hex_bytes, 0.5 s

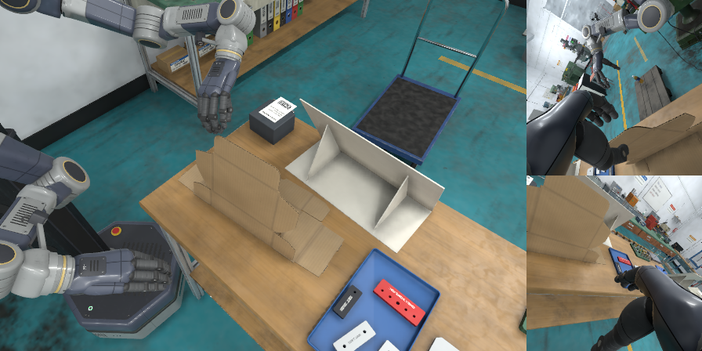R -249 646 248, 22 97 6, 94 -23 26, 96, tips 15 -12 123, 22 106 124, 4 107 125, -13 107 122, -28 104 102. L -103 550 590, 15 93 -33, 54 20 82, 45, tips 16 -20 124, 21 -79 125, 4 -81 125, -12 -81 121, -28 -82 109. Base. Camera 1708, 0 79 61, 100 0 0

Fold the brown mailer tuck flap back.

6F96DC86B7AE7FC8470008008008008008008008008008008008008008008008007AE7C9A4882D7BD8B57B37F38B78188007C67FE800801802800800800800800800800800800
